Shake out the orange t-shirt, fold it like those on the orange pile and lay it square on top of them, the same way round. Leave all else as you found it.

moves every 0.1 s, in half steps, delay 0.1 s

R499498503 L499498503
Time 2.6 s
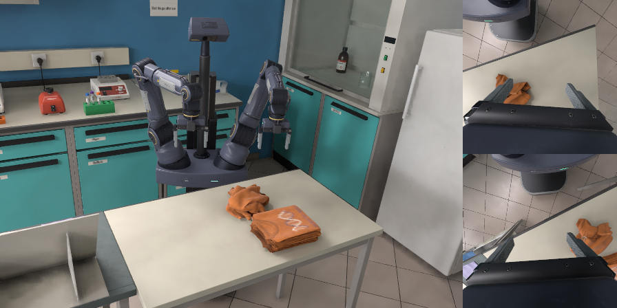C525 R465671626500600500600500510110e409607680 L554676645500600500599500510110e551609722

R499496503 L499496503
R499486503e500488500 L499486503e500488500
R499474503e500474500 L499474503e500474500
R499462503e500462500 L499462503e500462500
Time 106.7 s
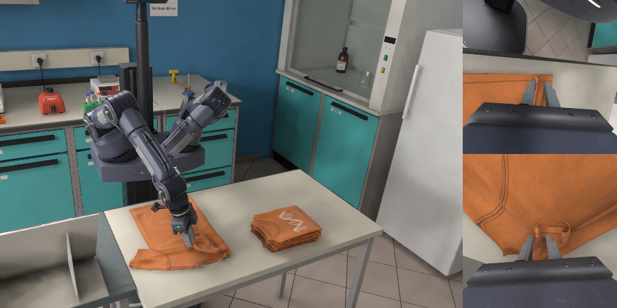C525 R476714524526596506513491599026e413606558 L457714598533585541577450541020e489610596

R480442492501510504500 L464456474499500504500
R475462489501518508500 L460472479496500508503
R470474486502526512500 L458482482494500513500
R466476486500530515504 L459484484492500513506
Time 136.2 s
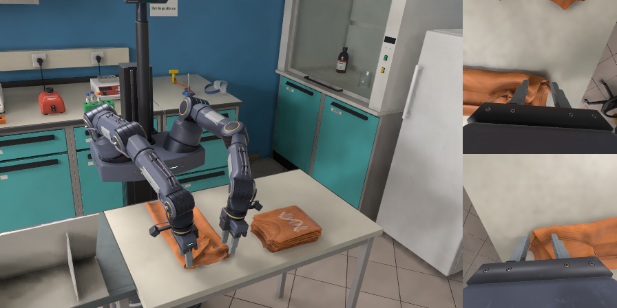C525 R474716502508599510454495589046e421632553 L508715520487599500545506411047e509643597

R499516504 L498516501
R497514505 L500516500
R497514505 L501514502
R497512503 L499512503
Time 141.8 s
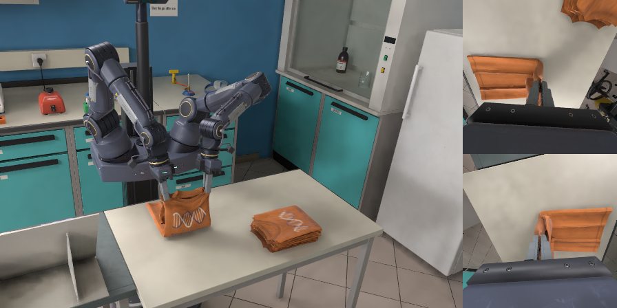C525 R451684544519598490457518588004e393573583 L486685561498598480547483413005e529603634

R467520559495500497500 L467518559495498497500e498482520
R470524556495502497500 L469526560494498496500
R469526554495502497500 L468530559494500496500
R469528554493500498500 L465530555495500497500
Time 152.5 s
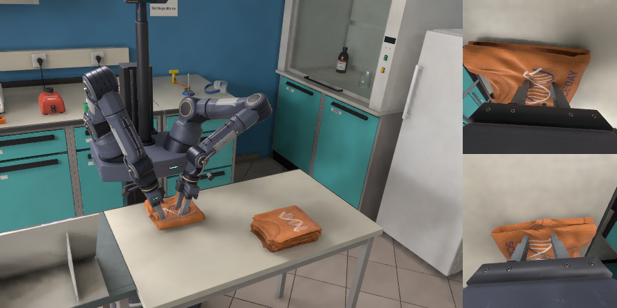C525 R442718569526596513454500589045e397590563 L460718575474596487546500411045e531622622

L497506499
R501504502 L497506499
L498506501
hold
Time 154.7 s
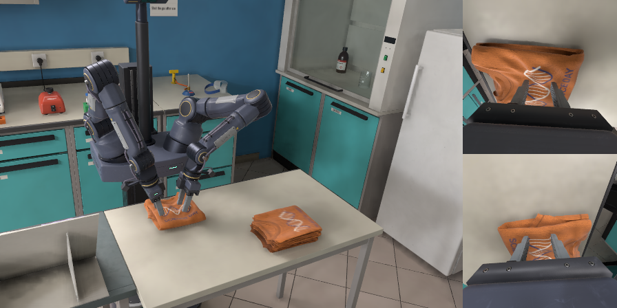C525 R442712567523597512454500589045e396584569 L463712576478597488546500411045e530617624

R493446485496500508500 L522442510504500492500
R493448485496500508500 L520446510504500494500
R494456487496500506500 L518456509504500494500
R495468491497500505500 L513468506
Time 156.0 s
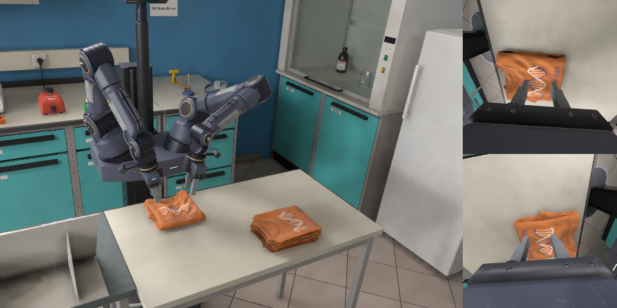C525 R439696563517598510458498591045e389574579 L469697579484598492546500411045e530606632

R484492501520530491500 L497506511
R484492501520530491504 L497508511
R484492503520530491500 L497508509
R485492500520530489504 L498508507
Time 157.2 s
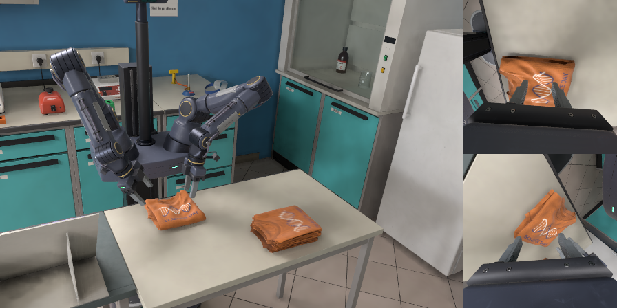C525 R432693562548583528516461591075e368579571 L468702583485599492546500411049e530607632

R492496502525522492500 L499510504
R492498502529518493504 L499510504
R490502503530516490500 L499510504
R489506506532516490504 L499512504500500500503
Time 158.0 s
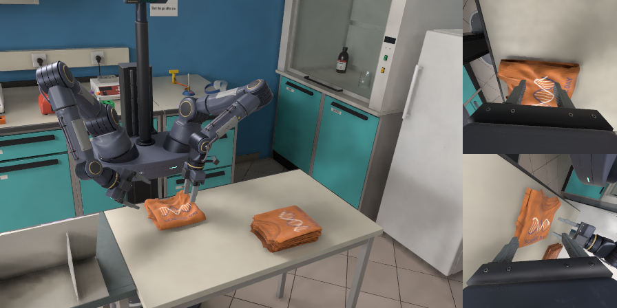C525 R428694563568561541531426560090e360589562 L468707585485599492546500411057e531610630

R494514502530518490500 L499514504
R497514503530516490504 L499514504
R497514503531516492500 L499514504
R498512501531516492500 L499514504500500500503
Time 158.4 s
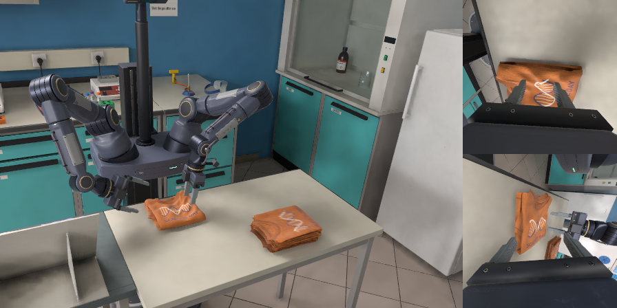C525 R427697564577546544531413538098e357598555 L468710585485599492546500411057e531612629

R498514501527514491500 L499516503
R501516502521512493500 L501518502
R508520506513506496500 L501522502
R515522508504502499505 L501522502
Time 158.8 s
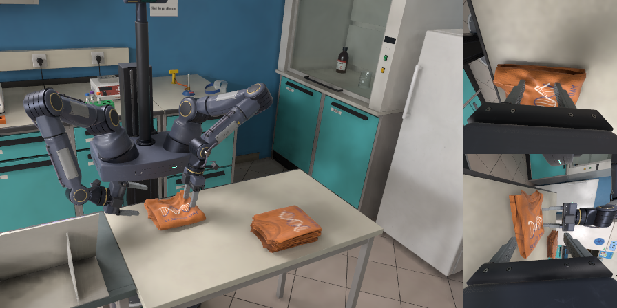C525 R427701563584532543528405515098e354610549 L468715586485599493546501411060e531615627

R516520510 L501518502
R512514511 L501514502
R504508507
R501502504500500500497
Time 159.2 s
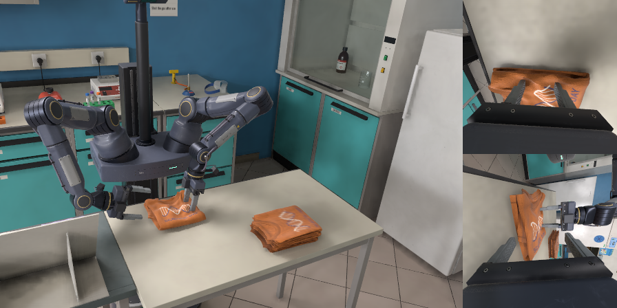C525 R430705565585531543528405514103e355613548 L468718586485599493546501411060e531616626

hold
hold
hold
hold
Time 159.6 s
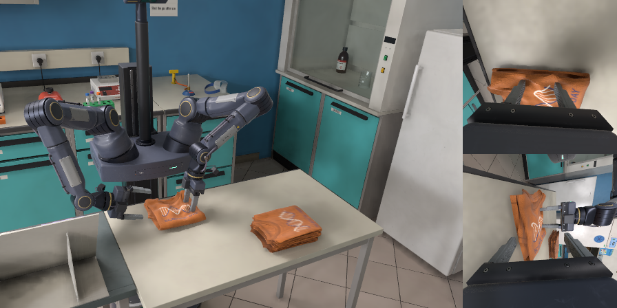C525 R430705565585531544528405514100e355613547 L468718585485599492546500411060e531616626

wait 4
L501500504
hold
hold
hold
R503500503
R508500504
R515498508
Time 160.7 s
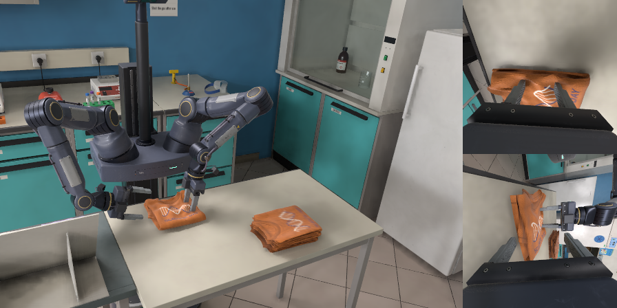C525 R430705565585531543528405514100e355613547 L468718586485599492546500411060e531616626

R521498512
R523498513
R523500513
R523498512
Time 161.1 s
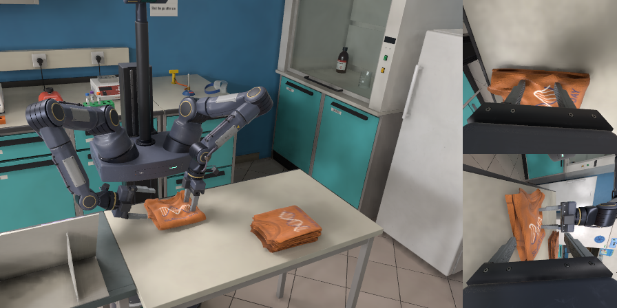C525 R434705567584531544528405514100e357614547 L468718586485599492546500411060e531616626

R523498512
R523498512
R523498513
R521498514
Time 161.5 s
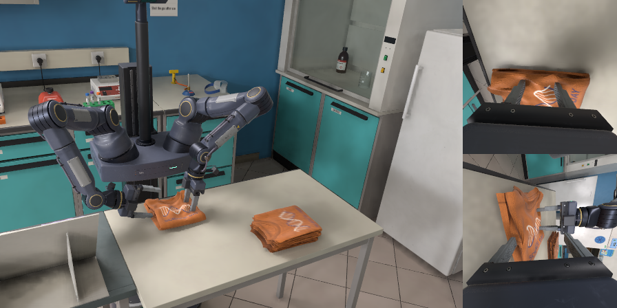C525 R439705569585531544528405514100e359615546 L468718586485599492546500411060e531616626

R521498514
R523498512
R523500513
R523498513
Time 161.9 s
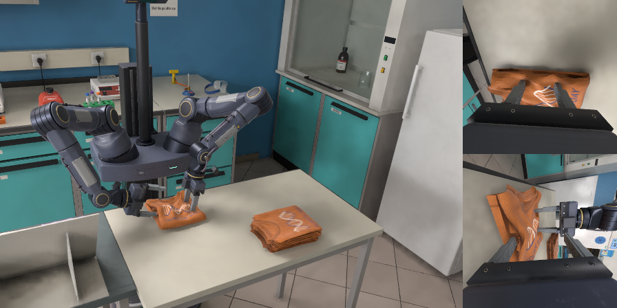C525 R444705571584531544528405514100e361616545 L468718586485599492546500411060e531616626

R521496514e520500498
R518496511e518498498
R513498508e512502498
R508498504e504502499
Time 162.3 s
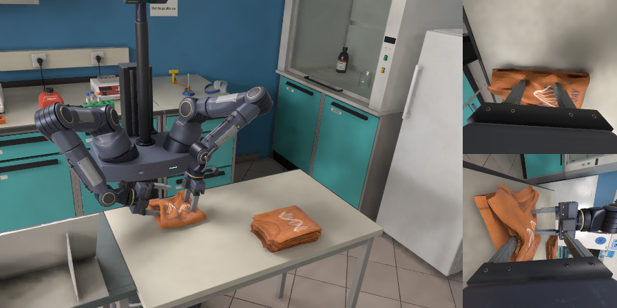C525 R449705573584531544528405514100e364616544 L469718586485599492546500411060e531616626

Re502502499
hold
hold
R491498497
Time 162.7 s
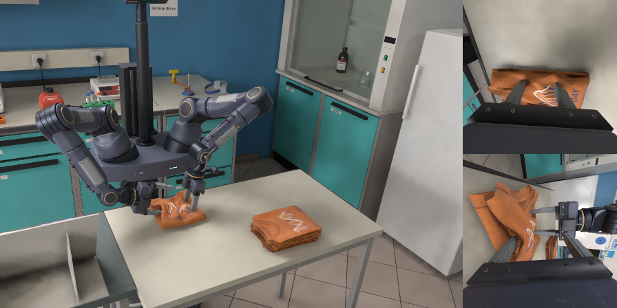C525 R450705574584531544528405514100e364617544 L469718586485599492546500411060e531616626

R481498494
R470498486
R465498482
R462496481
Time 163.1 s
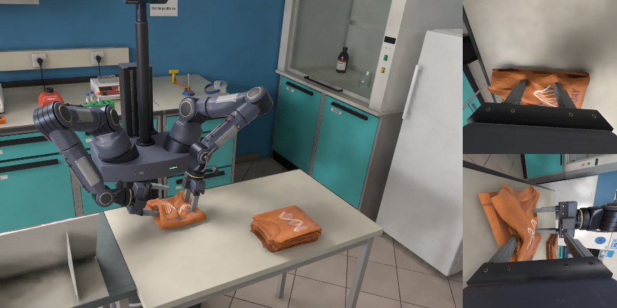C525 R445704571585531543528405514100e362616545 L469718586485599492546500411060e531616626

R461494483
R463494484
R463492484
R463490483
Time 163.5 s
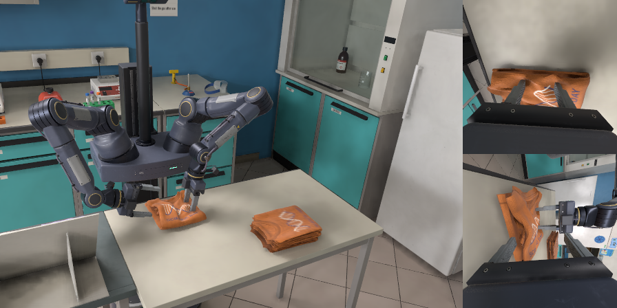C525 R437704567585531543528405514100e358613547 L468718586485599492546500411060e531616626

R463490483
R470492485
R479490488
R490494495
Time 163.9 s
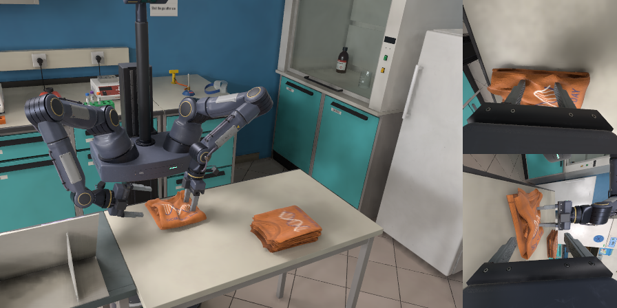C525 R430702564585531543528405514100e355610549 L468718586485599492546500411060e531616626

hold
hold
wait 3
R502500499
hold
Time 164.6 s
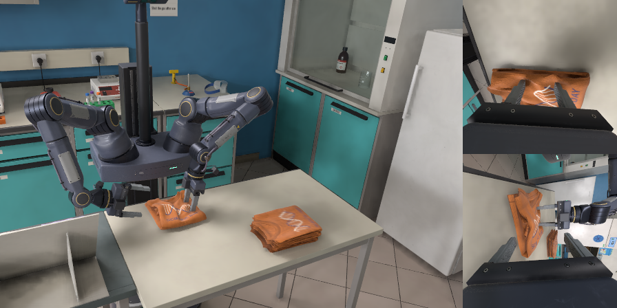C525 R430701563585531543528405514100e355610549 L468718586485599492546500411060e531616626

R501498502
hold
hold
R501492502494496502503 L501492502
R498486501487492504495 L500484500498500501497
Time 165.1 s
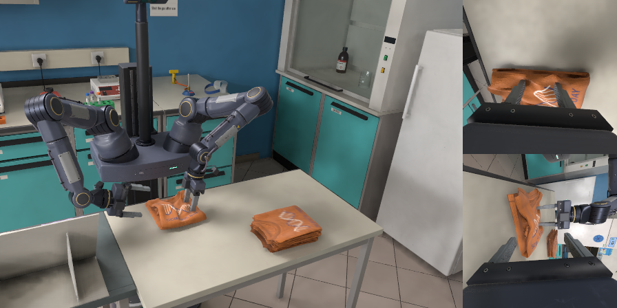C525 R430701563585531544528405514100e355610549 L468718586485599492546500411060e531616626

R498476501477488507500 L498478501
R499472503471484509491 L497474503e501490508
R499470503467484509500 L499470503500500500509e502488512
R500472500467484509496 L501470502
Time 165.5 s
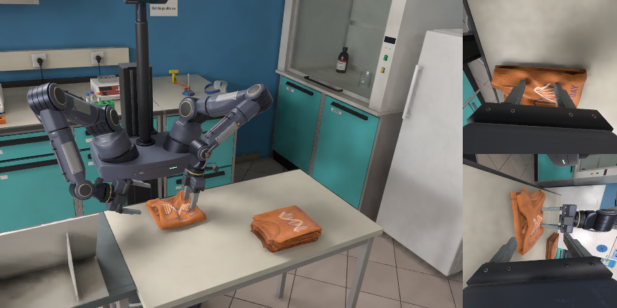C525 R430697563579542545530410530091e357601553 L468714586484598492546500411060e531614628

R499474498467482509500 L501472502
R501476497470482510496 L503472501499500498507
R503478497470484510500 L504474501
R503480497470484510496 L503476501
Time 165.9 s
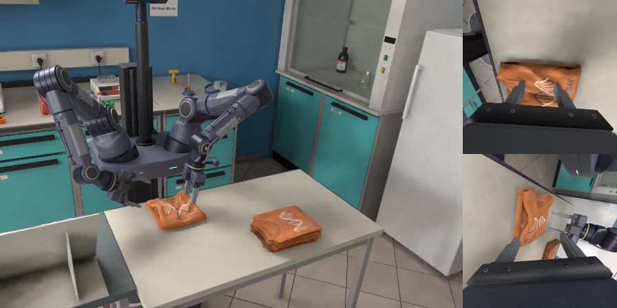C525 R429692562570557543531422554083e360589561 L469709586485598492546500411059e531610631

R503484495467484509500 L502478499
R502488493467484509497 L502478499
R503492495467482509500 L504478499
R503496497470482510496 L503480501
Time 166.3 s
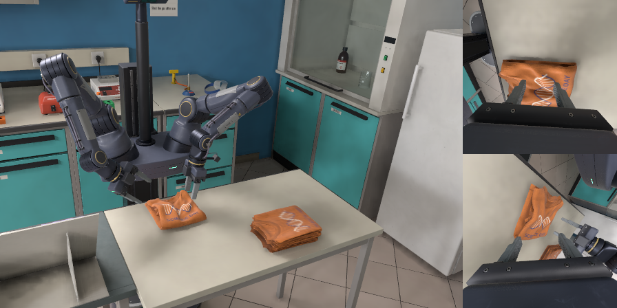C525 R430689561561571535529439574076e362582569 L469704585485599492546499411057e531607633

R504498494474478511500 L504482501503500501500
R506500494478474511496 L506484500504502501497
R508502493482470510500 L506486498504502501507
R509502495485468511496 L504486494504500501500
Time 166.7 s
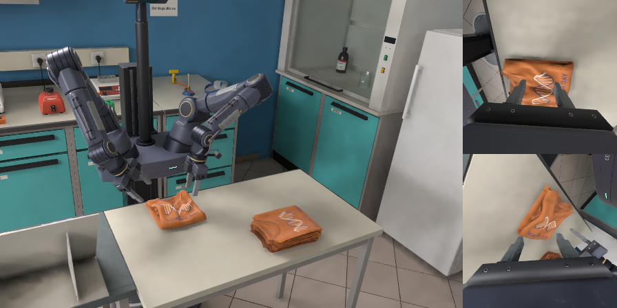C525 R431689559550581530519456588068e366578573 L470700585485599493546501411057e531606635

R511502494485468511500 L508486491504500501500
R513502496485468511497 L511488488504500501500
R515504495485468511500 L514488485504502501500
R518504492485468511496 L515488482506502500497e506516494
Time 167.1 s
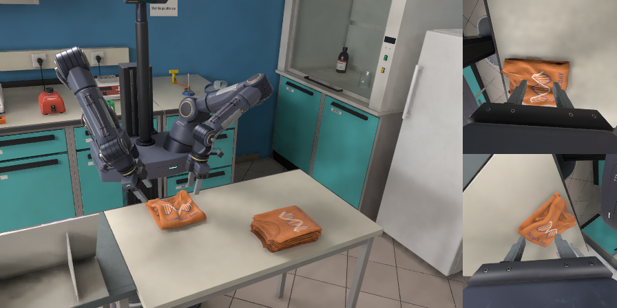C525 R433689558536588530501467594061e373578572 L472698583484599497546504411054e531606635

R520504491485468511500 L517488482506500500507e506516492
R520504491487468511496 L517488480506500500500
R520504491484468509500 L520488477504500501500
R520506491484468509497 L522490476504500501500
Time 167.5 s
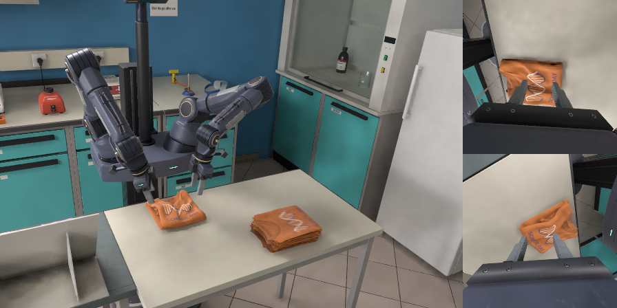C525 R438691555520594527478477595053e384579572 L476695578484599502545509411051e532608633

R524506490485468511500 L522490476504500501500
R526506489485470511500 L520492477504502501500
R522506491488474508500e544508507 L516496478504502501503
R515506493491480505500 L510498484
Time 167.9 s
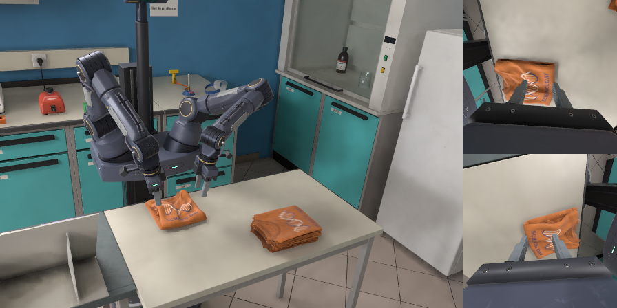C525 R443692553509597521461484591050e391580572 L480693573483598505544512411051e532610632

R506504498495490504500 L504498492502500499494
R500500500498498501503
R499498503500500500500
L499498503500500500505
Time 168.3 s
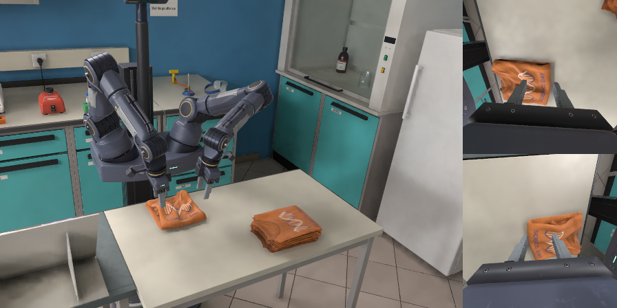C525 R445693552504598518453486587050e395580573 L482693571483598507544514411053e531611630

hold
R498500501500500500503
R498500501500500500495
hold
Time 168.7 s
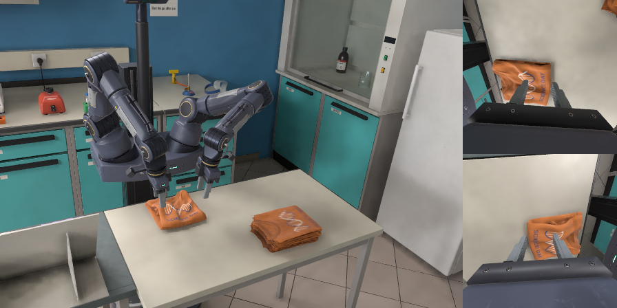C525 R445693552504598518453486587053e395581573 L482693571483598507544514411048e531611630

hold
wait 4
R496498501
L496498501
hold
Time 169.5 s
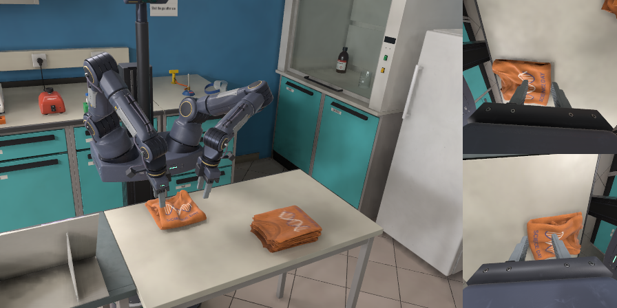C525 R445693552504598518453486587048e395580573 L482693571483598507544514411048e531611630

hold
hold
R503514501 L501514497
R506532498500500500503 L502530493500500500503
